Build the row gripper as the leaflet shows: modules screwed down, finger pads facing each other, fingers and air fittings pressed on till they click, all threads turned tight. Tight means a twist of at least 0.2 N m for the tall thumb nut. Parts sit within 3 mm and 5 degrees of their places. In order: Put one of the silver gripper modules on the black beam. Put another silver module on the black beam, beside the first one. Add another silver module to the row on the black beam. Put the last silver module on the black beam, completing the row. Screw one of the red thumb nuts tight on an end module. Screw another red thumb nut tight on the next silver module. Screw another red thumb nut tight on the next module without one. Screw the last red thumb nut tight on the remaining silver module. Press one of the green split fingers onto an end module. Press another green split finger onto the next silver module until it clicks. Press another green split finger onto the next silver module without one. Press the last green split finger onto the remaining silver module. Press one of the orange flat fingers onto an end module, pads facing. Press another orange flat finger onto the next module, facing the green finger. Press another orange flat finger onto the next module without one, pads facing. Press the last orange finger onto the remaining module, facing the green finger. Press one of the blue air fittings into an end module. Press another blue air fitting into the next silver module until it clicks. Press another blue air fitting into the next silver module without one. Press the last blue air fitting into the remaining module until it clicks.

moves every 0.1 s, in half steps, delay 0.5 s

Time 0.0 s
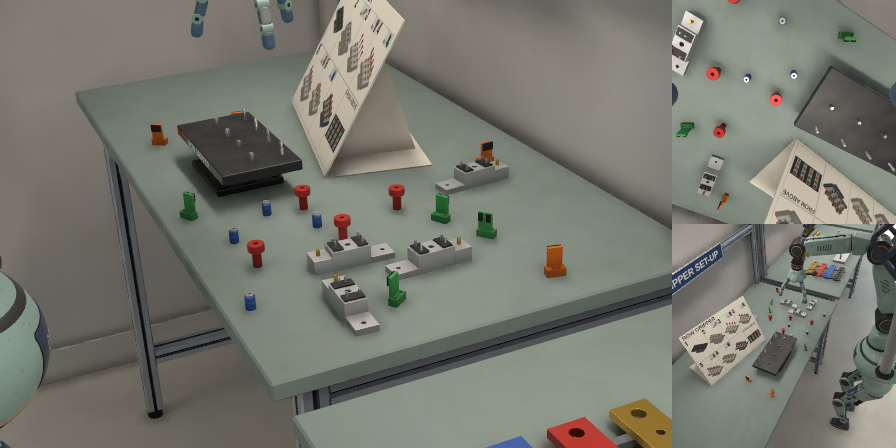C526 R463598629500600500462500592142t500418647i571541647m429541647e392528580

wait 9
R500498500
R501486499
R503476497t500505500i495497500m505497500
R509486489t500512500i490494500m510494500
R517508480i490494500m510494500
R529534466500502500500t500510499i491495499m509495499
R538552456t500506500i491495500m509495500
R544566445t500505500i490495500m510495500
R549572441500502500500t500505500i490494500m510494500
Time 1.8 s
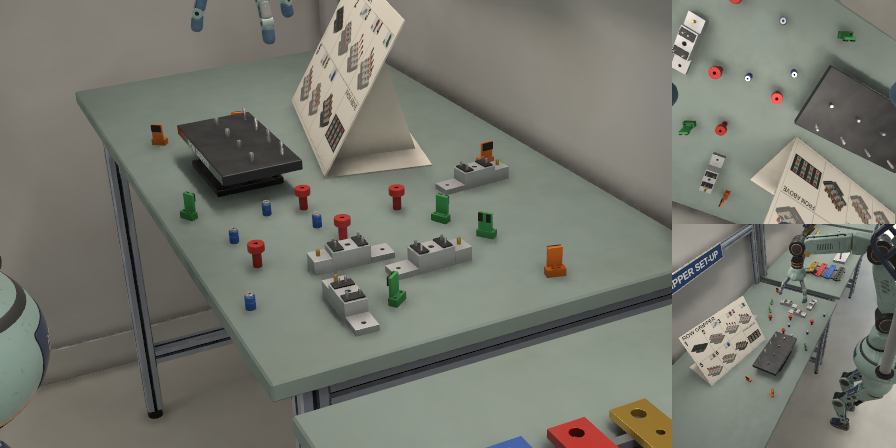C526 R464595629500600500462500592141t500421647i568539647m432539647e393528580

R549574441t500507500i490494500m510494500
R550572442499502499500t500508500i490494500m510494500
R550572442t500508500i490494500m510494500
R547574442499502499500t500508500i490494500m510494500
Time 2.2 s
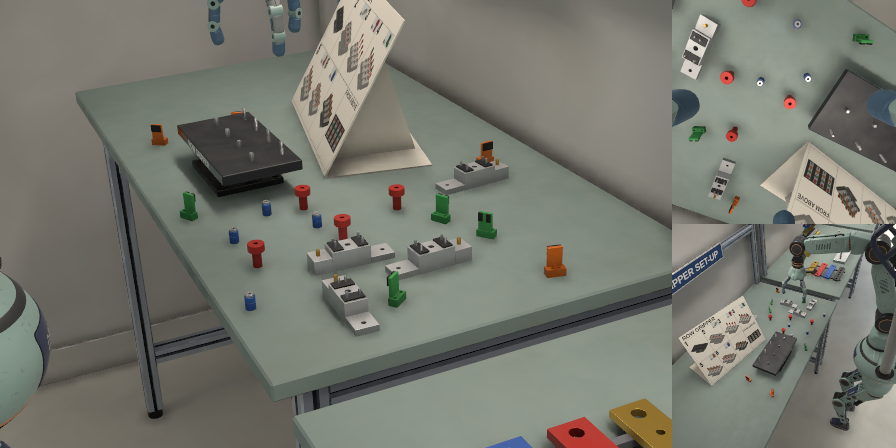C526 R470603621500600500462500593114t500434647i556532647m444532647e396529579

R544578445t500508500i496498500m504498500
R541582453499502499500t500509500i496498500m504498500
R533592462t500510500
R524598470t500503500i493496499m507496499
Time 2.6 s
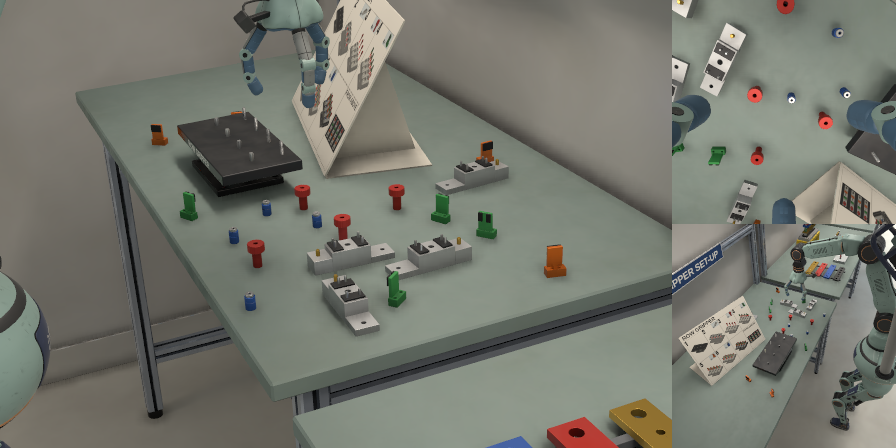C526 R481620608499600500464499593091t500442647i544525647m456525647e405533578

R515596481t500513497i480488494m520488494
R508588491t500505499i494497499m506497499
R501568499t500502500i505503501m495503501
R500546500
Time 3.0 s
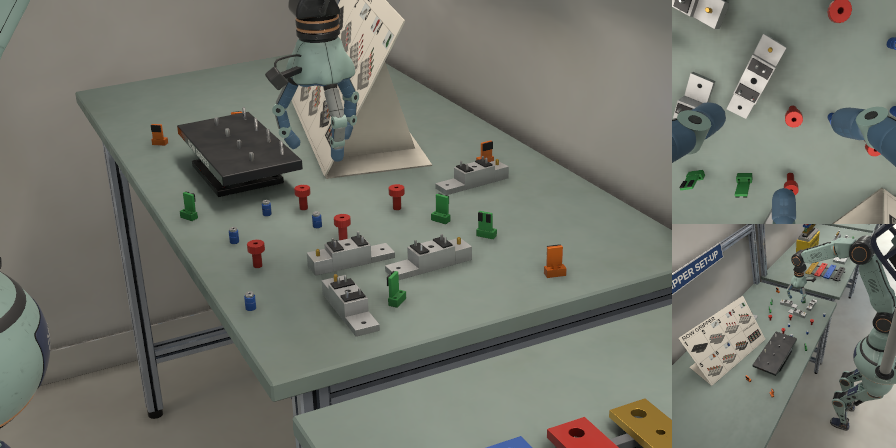C526 R491637597499600500465500594073t500452647i537521647m463521647e416540577

R497522500t500498501
R499506499
R500500500
hold
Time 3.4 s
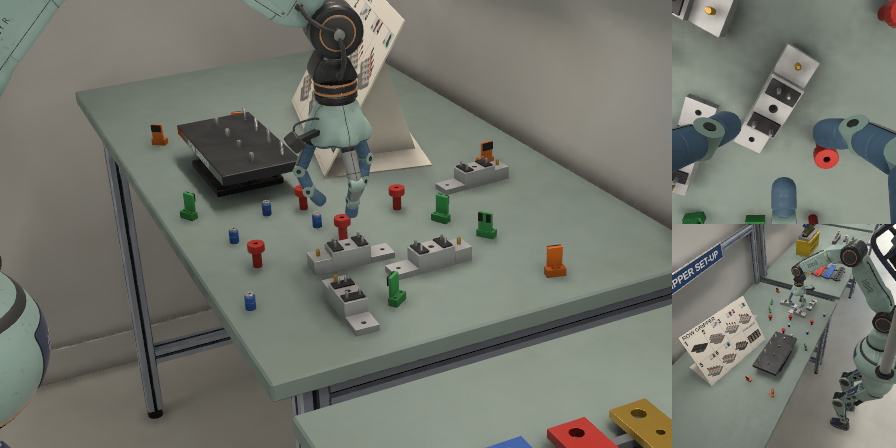C526 R494657593499600500465500594048t500462645i525515644m475515644e425547578

R501502501
R500514503
R499530501
R499536501
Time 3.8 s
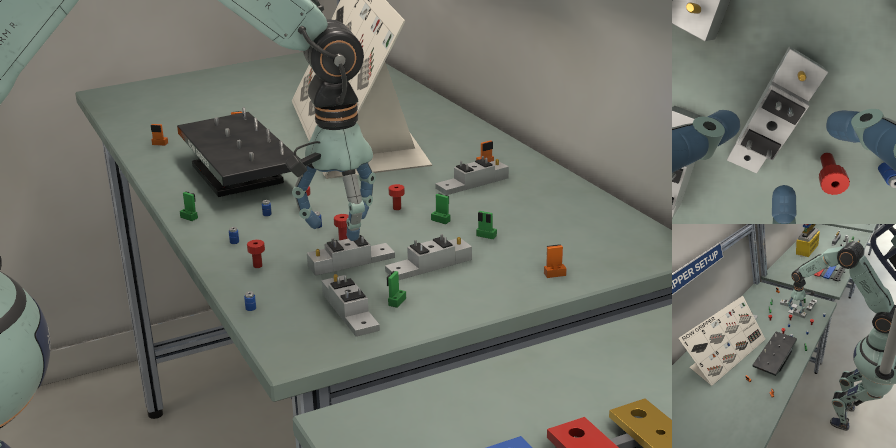C526 R494661593500600500465500594066t500459647i535520647m465520647e426548578

R500534500t500506500i495497500m505497500
R500532500t500512500i490494500m510494500
R499528499t500512500i490494500m510494500
R500516500t500509500i490494500m510494500
Rt500496500i493496500m511494500
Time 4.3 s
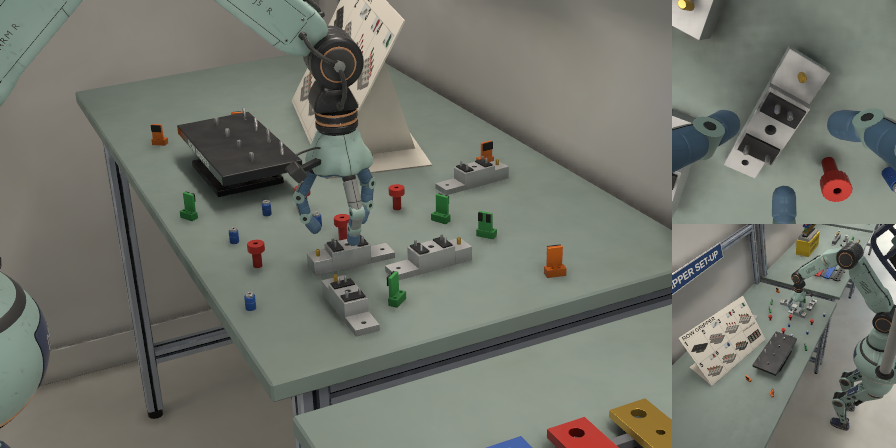C526 R494666593500600500465500594066t500459647i535520647m465520647e428550579

Ri501500500m511493500
Rm505495499
Rt500503499i498498499m501498499
Rt500517495i481489492m514490491
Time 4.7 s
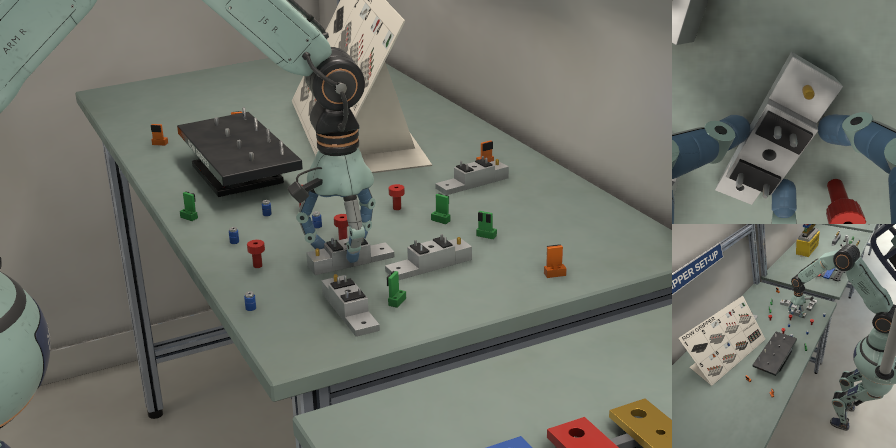C526 R494672593500600500465500594047t500469647i527516647m473516647e430552579

Rt500529489i467481481m528483480
Rt500535483i463478472m536478469
Rt500535482i476480480m527478476
Rt500535483i479481481m522479479
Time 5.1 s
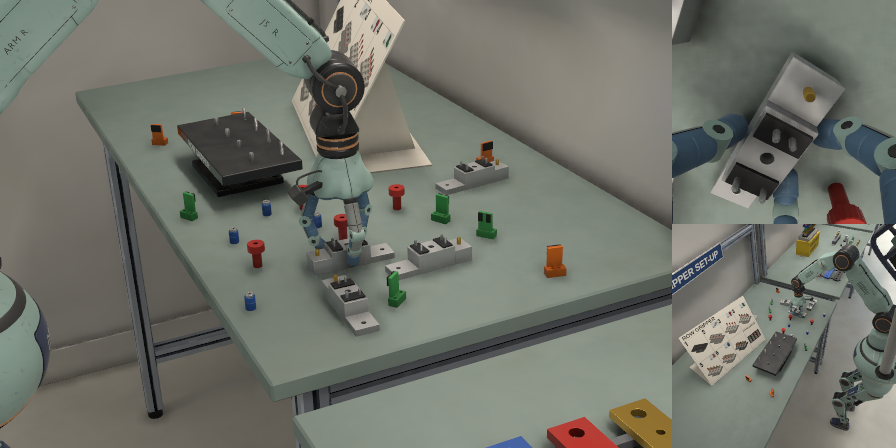C526 R494672593500600500465500594043t500464647i526515647m481512647e430552579

hold
hold
Ri479480481
R500496500
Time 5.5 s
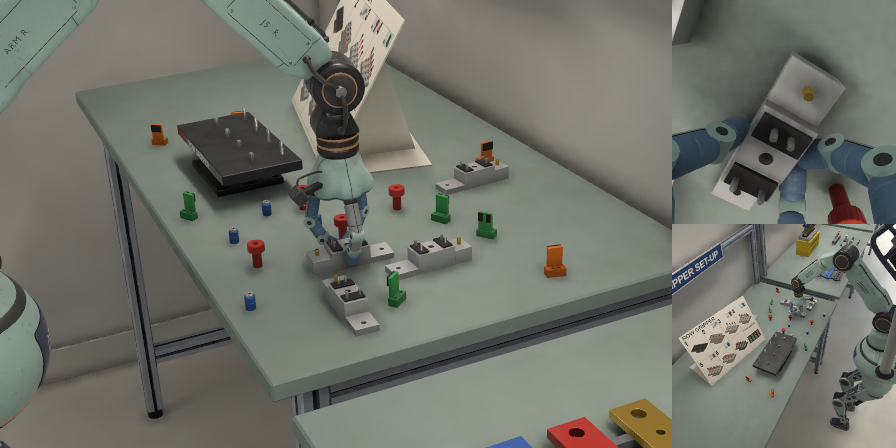C526 R494672593500600500465500594022t500467646i506511640m495511640e430553579

R499480501
R498460504
R492438515
R486422529
R473428551
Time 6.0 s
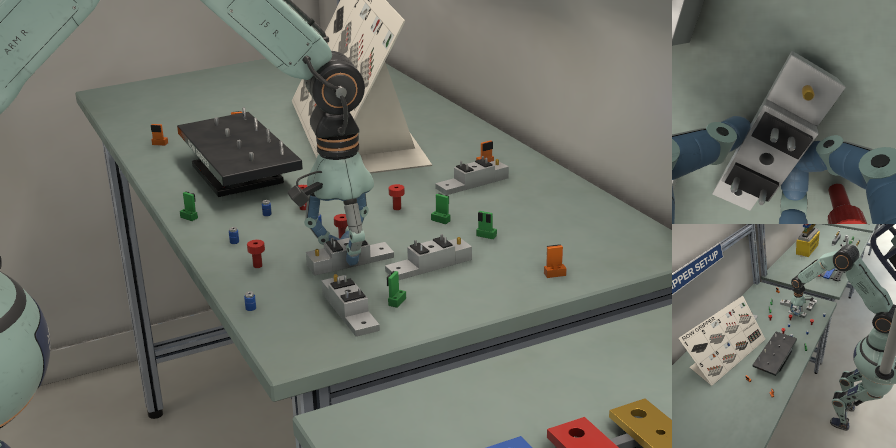C526 R494672593500600500465500594022t500468646i506511641m495511641e430552579

R463444573
R455464588
R453480592499498499500
R450486595
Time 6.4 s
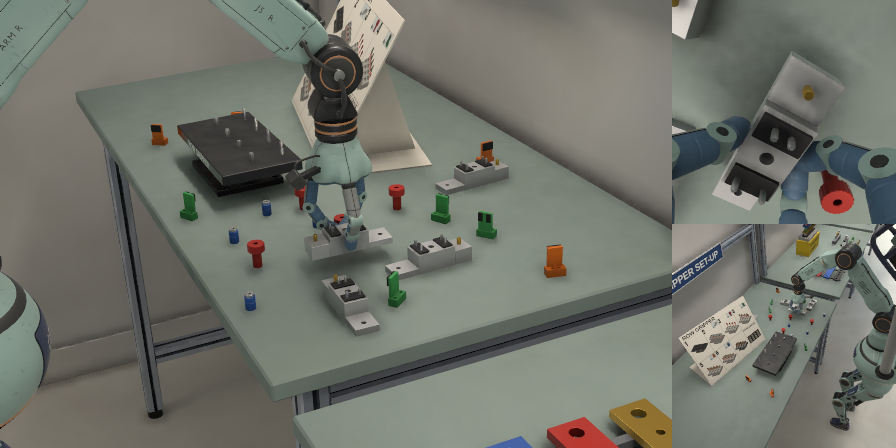C526 R492663596500600500465500594022t500468646i506511641m495511641e424546580

R450486595
R450486595
R452488593
R452486593499498501500
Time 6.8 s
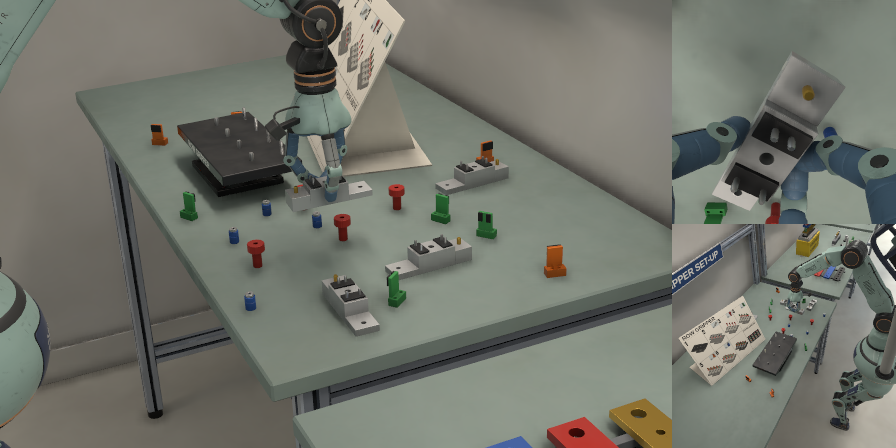C526 R484652612500600499465501594022t500468646i506511641m495511641e416542585

R452486593
R452486593
R451488592
R450488595500498500500
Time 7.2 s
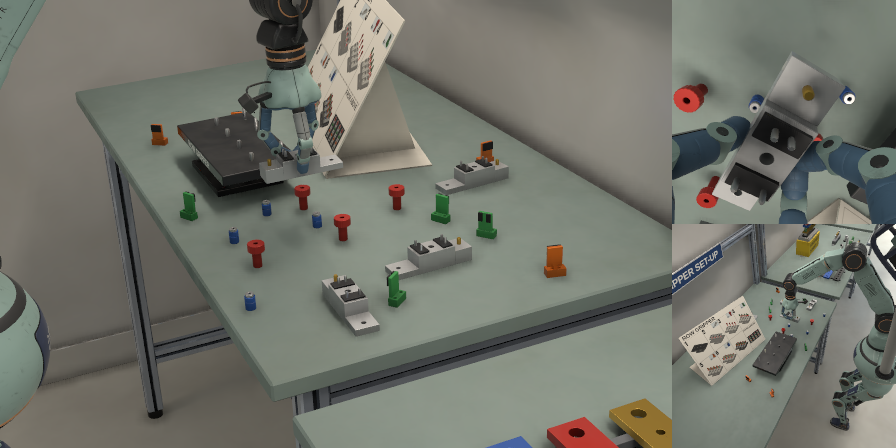C526 R473649632501600498464502593022t500468646i506511641m495511641e411541593

R450486595
R452486593
R452486593500500500500
R452488593499498499500
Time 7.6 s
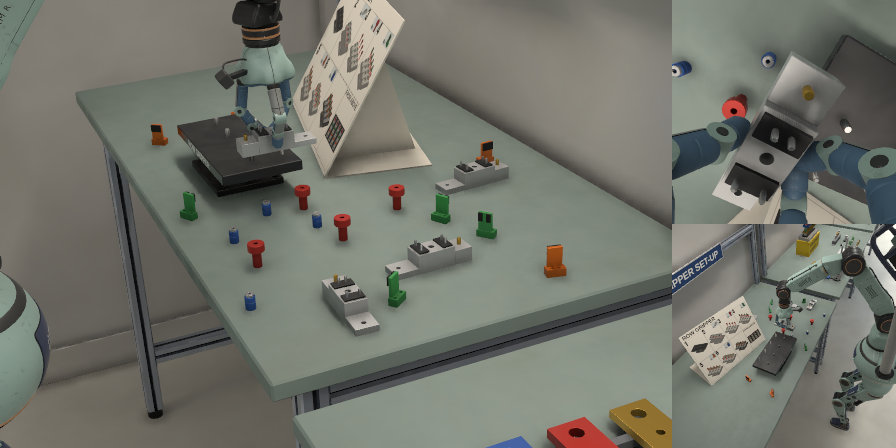C526 R463647653501600497463503593022t500468646i506511641m495511641e408543602

R452488593
R452488593
R452490591
R458504580500498500500
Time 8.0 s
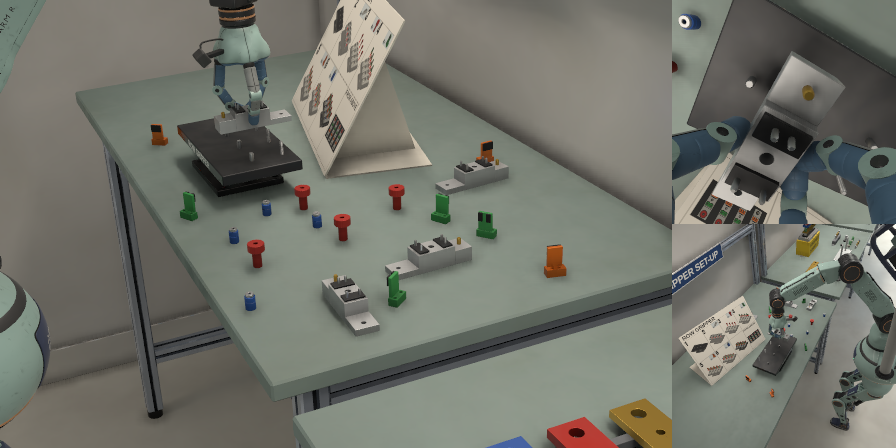C526 R452644673501600497463504593022t500468646i506511641m495511641e405547612

R466520565
R481532539
R492532515
R499520501
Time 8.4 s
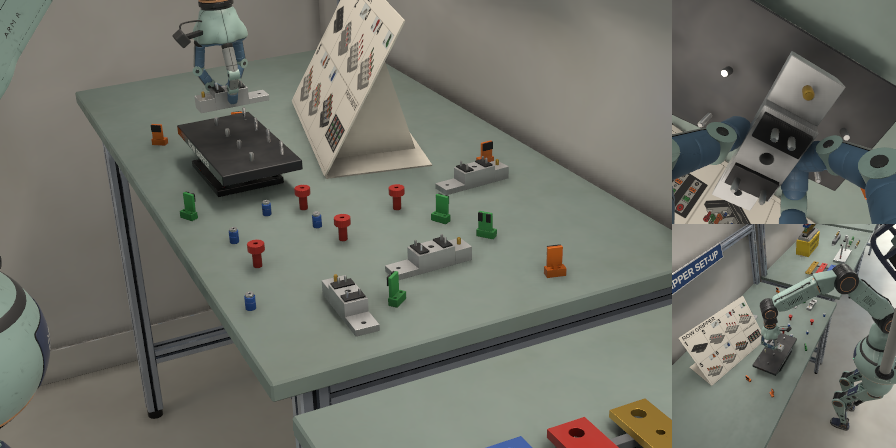C526 R441641693502600496462505592022t500468646i506511641m495511641e401556624

R500506500
hold
hold
hold
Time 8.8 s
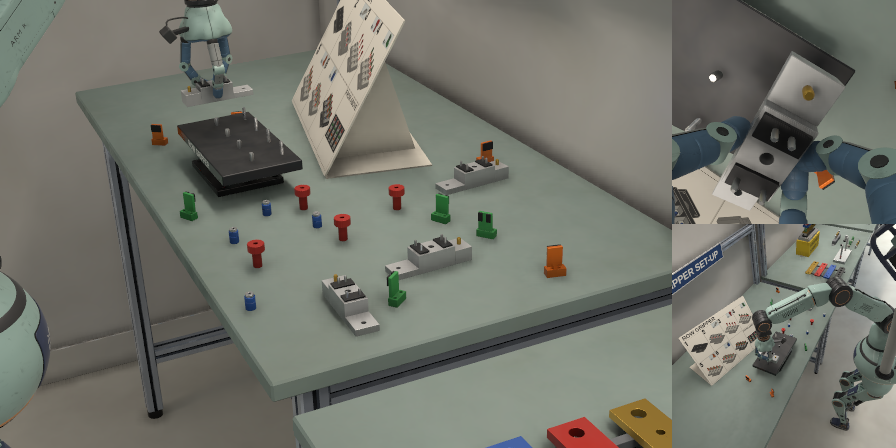C526 R435646705502600495461505592022t500468646i506511641m495511641e400563631

R499502499
R496506498
R495508497
R495508497500498503500
R497508497
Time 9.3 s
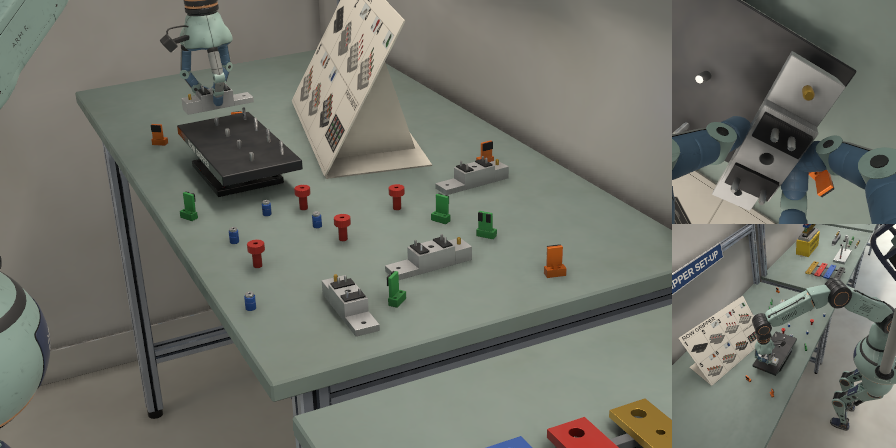C526 R435648705502600496461505592022t500468646i506511641m495511641e400564631

R500508500500500500500
R500508500
R500508500
R500510500
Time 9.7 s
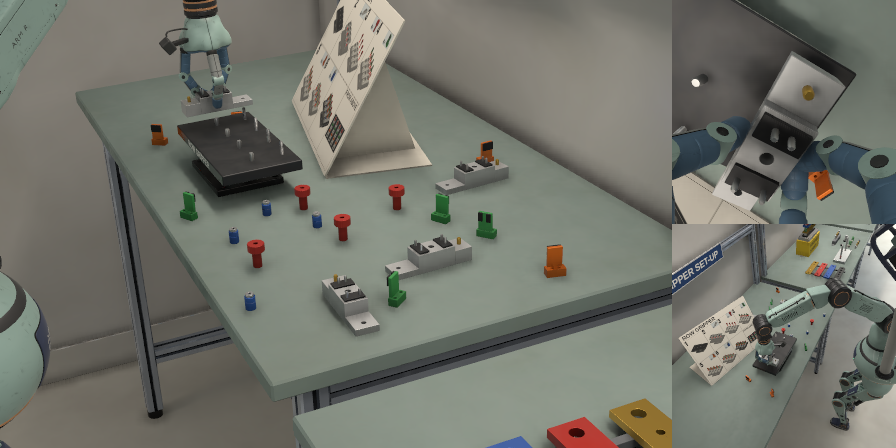C526 R434650705502600496461505592022t500468646i506511641m495511641e400563631

R500510500
R499510499
R499510499
R500510500
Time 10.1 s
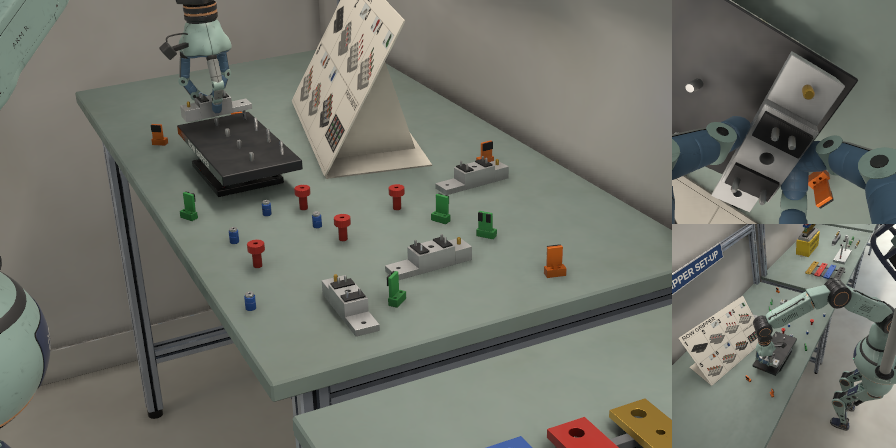C526 R434652705501600496461504592022t500468646i506511641m495511641e400564631

R499510501
R497510500
R499508499
hold
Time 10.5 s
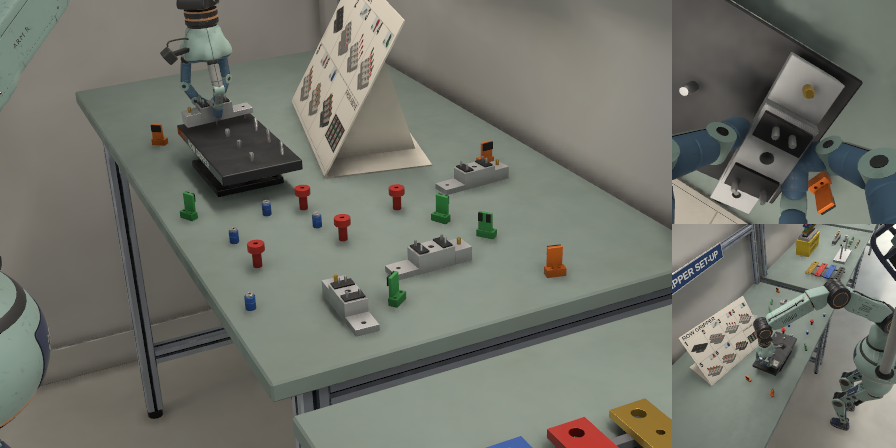C526 R434654705502600496461504592022t500468646i506511641m495511641e401565632

R497502500
hold
hold
R500500500t500527489i483486486m518485485
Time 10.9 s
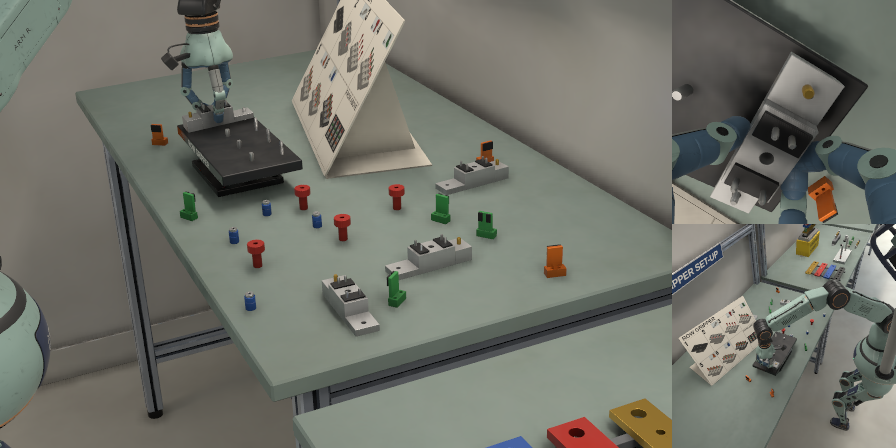C526 R435657705502600496461504592022t500468646i505511641m495511641e401566632

Rt500510497i494494496m506494496
Rt500499500i501500500m499500500
Rt500497500i503501500m497501500
Rt500495500i504502500m496502500
Rt500490500i518507503m481507503
Ri522509505m476510504
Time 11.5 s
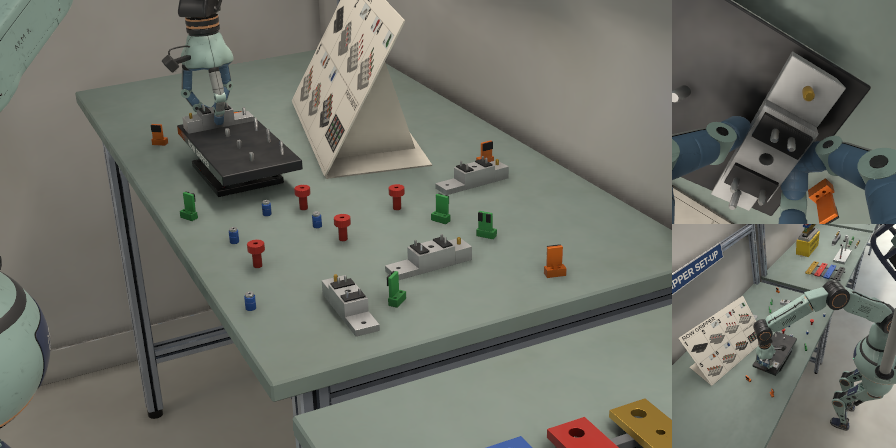C526 R435657705501600496461504592023t500467646i506512641m495512642e401566632

R500498500t500497500i519505504m480505504
Rt500505500i511502502
Rt500507500i505499501m495499501
R500498500i503499501
R501482499
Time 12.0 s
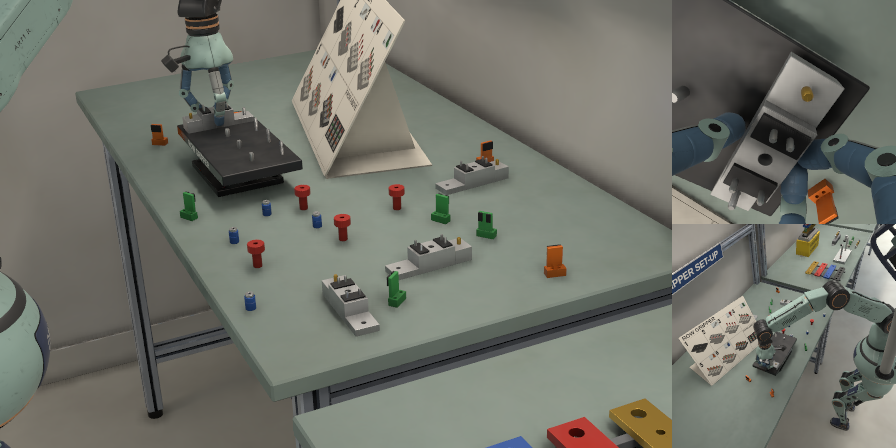C526 R434657705501600496461504592041t500459647i515515643m485515643e401566633

R503464497500502500500
R512452484500512500500
R525452467500524500500t500496500i504502500m496502500
R541466447501540499500
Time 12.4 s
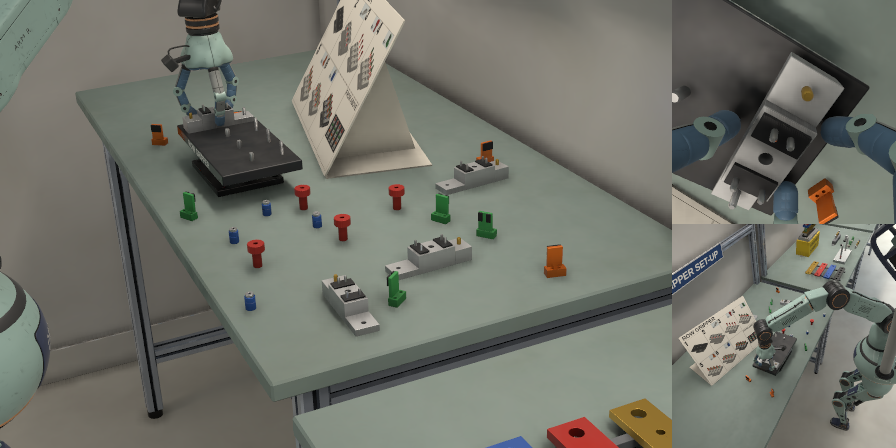C526 R434657705501600496461504592058t500462647i530519646m469519646e401566632

R555488430501552499500
R563500417501558499500
R566504415500562497500
R565506416500562497500
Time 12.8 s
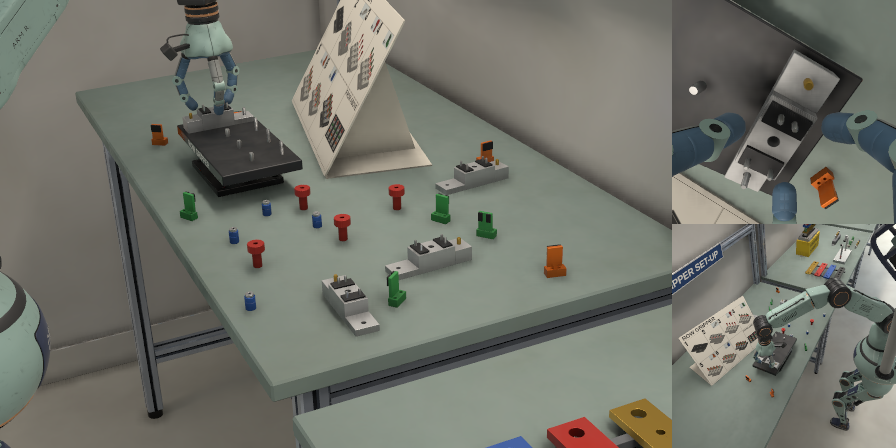C526 R436649702501600496467504594058t500463647i532518647m468519646e401561628

R565506416500562497500
R565504416501562499500
R565506416501562499500
R565506413501562499500
